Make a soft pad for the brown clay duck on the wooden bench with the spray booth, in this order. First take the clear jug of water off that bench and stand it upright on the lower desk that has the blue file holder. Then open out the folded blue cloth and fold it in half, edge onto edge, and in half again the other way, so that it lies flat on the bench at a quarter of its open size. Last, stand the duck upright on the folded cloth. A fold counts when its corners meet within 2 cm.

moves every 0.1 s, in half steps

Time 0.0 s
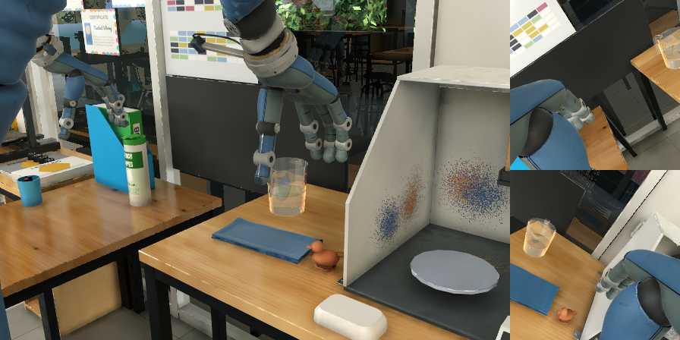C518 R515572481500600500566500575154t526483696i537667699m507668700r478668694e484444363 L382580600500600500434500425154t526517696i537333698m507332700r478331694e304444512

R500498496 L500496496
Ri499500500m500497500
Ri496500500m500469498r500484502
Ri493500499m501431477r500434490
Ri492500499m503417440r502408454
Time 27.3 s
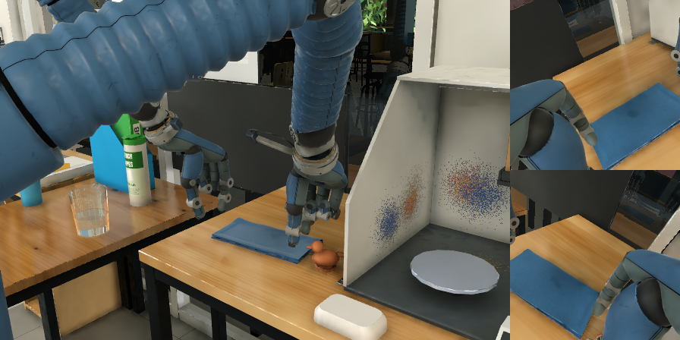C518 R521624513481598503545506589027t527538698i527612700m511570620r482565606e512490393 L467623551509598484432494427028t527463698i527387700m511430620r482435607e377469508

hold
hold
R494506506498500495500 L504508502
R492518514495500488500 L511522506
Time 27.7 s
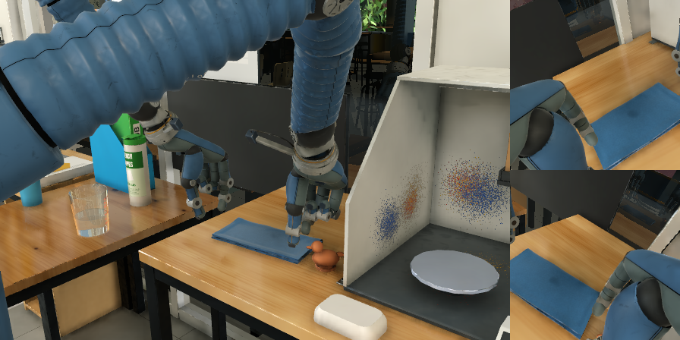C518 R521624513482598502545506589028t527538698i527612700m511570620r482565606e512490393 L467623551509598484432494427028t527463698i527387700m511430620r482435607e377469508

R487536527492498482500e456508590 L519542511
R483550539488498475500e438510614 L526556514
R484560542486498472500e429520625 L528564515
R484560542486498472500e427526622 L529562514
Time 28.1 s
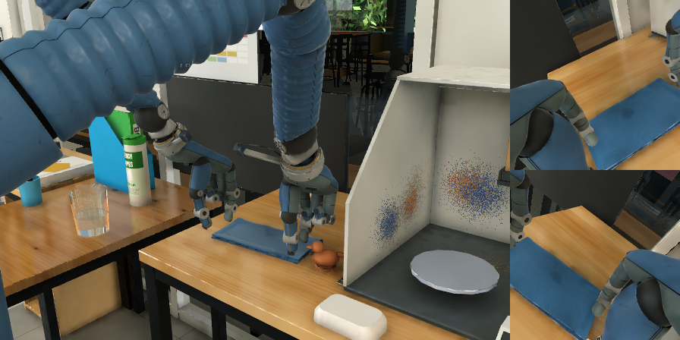C518 R520632518493600496545507589028t527538698i527612700m511570620r482565606e504489407 L471632553508598483432493427028t527463698i527387700m511430620r482435607e381476510

R488552530490498476500e441532600 L520554509
R491544520 L511544504
R493534508499498490500 L504534500
R497524501 L501522498
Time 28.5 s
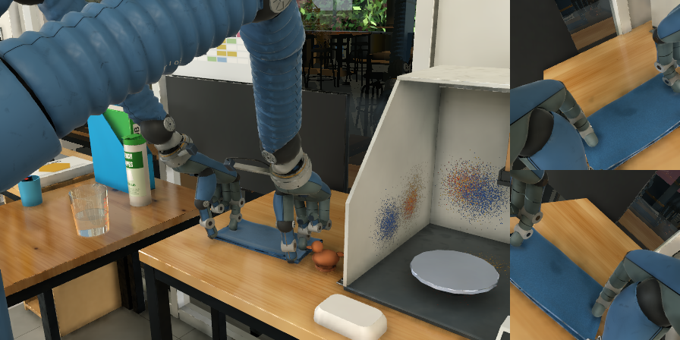C518 R520639522501600493545506589026t527538698i527610699m511570620r482565606e496491418 L473639555509598484432494427027t527463698i528389700m511431620r482435607e384483512

R495520497499500497500 L498518495
hold
Ri499504501 Li499497500
Ri499506501
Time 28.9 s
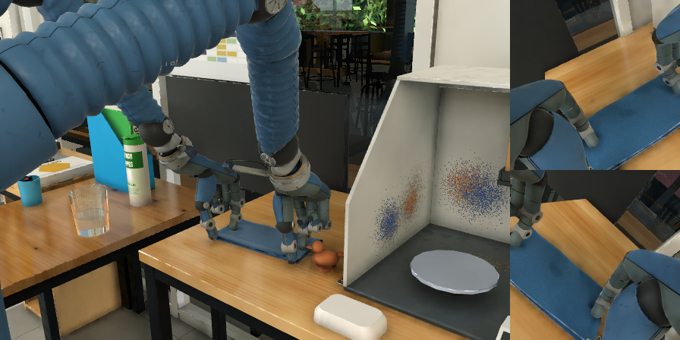C518 R520639523502600494545505589025t527538698i528607699m511570619r482565606e495492420 L474639555510598485432496426026t527463698i528391699m511430620r482435607e384485513

Ri499508502 L496514495i499495501
hold
R493514492i499510502 Li499493502
R493510492i499511502 L497508494
R493504492i498512502 L497504494i499492502
Ri498513502 L497504494
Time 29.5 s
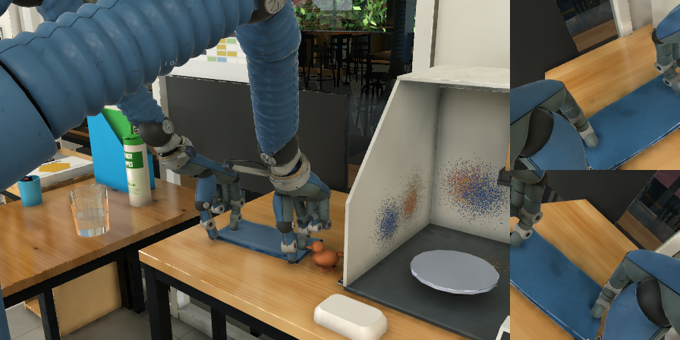C518 R520639523503600494545504589026t527538698i528608699m511570619r482565606e495492420 L474639555510598485432496426026t527462698i528391699m511430620r482435607e384485513

R495504493i498512501 L496504495i499492501
Li498492501
hold
hold
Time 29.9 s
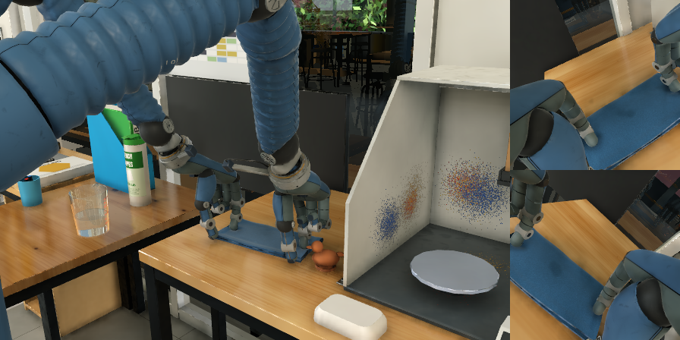C518 R520638522502600493545505589030t527537698i527616700m511570620r482565606e495491420 L474639555510598485432495427027t527462698i527388700m511430620r482435607e384484513

Ri499505501
Ri499504501
R494504494 L496504498i499493501
R496502495i500503500 L496502498
Ri500502500
hold
Ri500501500
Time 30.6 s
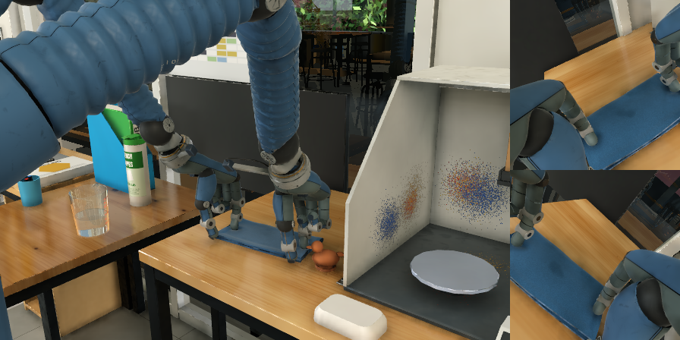C518 R520638522502600493545505589030t527537698i527615700m511570620r482565606e495491420 L474639555509598485432495427028t527462698i527387700m511430620r482435607e384484513

hold
Ri499500500
hold
Rt500505500i500496500 Lt500496500i500503500
R496502495t500513500i502488500 L497504501t499488500i501513500
R497504496t500513500i502487500 L499504502t500489500i502514500
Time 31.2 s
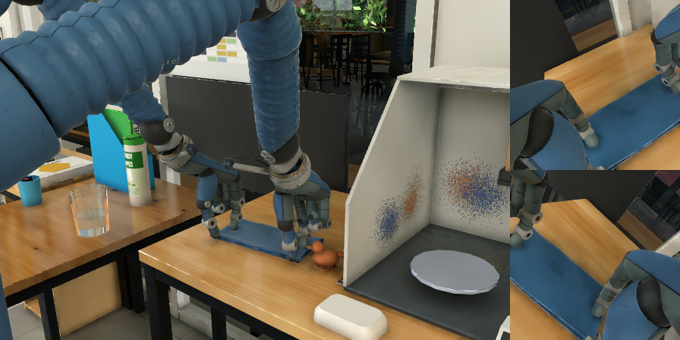C518 R520638523502600493545506589017t527546698i528608700m511570619r482565606e495491420 L474639555509598485432495427017t526455698i528393701m511430620r482435607e384484513

R498504499t500505500i502486500 L499504502t500494500i501509499
R499504502t500504500i501494500 L499504502t500493498i501510497m500500498r500500498
R499502502t500500499i500498499 L501504503t502483495i503518494m500501495r500500495
R499502502t500511497i501490497m500500498r500500498 L502502505t502474492i504526492m500501495
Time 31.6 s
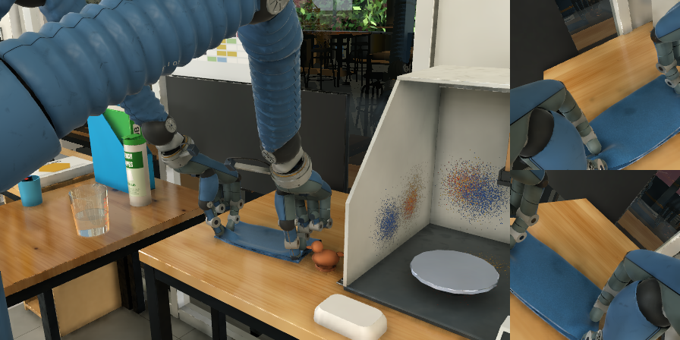C518 R521638524502600492545506589008t527551698i529599699m511570619r482565606e495492420 L474639556509598484432494427000t528441695i531411696m511431616r482435603e385485513

R501502503t501519495i502483495m500499495r500500495 L503500506m500501495r500500495
R501502503t502519495i503482495m500499495 L502496508t501484495m500500495r500500495
R502500505t501510497i501491497m500500495r500500495 L502498508t501486496i502512496m500500495r500500495
R502498505t500506498i501494498m500500495r500500495 L502498508t500489497i501509497m500500495r500499496
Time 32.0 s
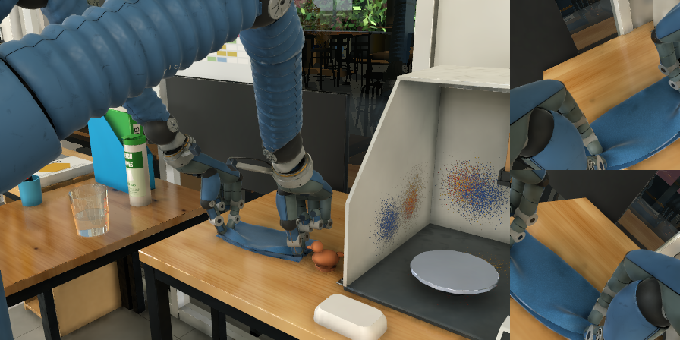C518 R522639524502600492545506589000t528562696i530589697m511570614r482565601e495493420 L475639557509598484432494427000t528440695i531412697m511431611r482435598e385485513

R502498505t500503500i500498500m500500495r500501495 L502498508t500493499i501506499m500500495r500499496
R503498506t499500500i500500501m500500495r500501496 L505498507t500497500i500502500m500500495r500499496
R503498506t500499501i500501501m500500495r500501496 L503498506t500499500i500500501m500500495r500499496
Ri500502501m500500495r500501496 L503500506t500499500i500499501m500499496r500498497
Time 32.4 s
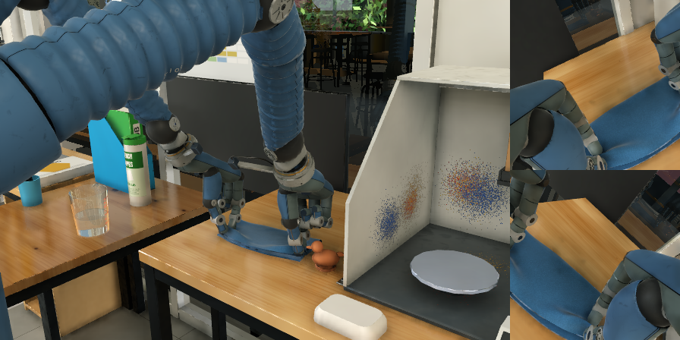C518 R523639526502600492545506589000t527560697i530590698m511570606r482566594e496495420 L476639558509598484432494427000t527441697i530412698m511431604r482433592e386486513

R499500502t499499501m500501498r500502499 Lt499500500i499498501m500498498
Ri499503501m500501502r500501502 Lt499500501m500498502r500499502
Rt499499500m500500505r500499505 Lt499501501i499497501m500500505r500501504
Rt500499500i499503501m500499506r500498505 Lm500501506r500502506
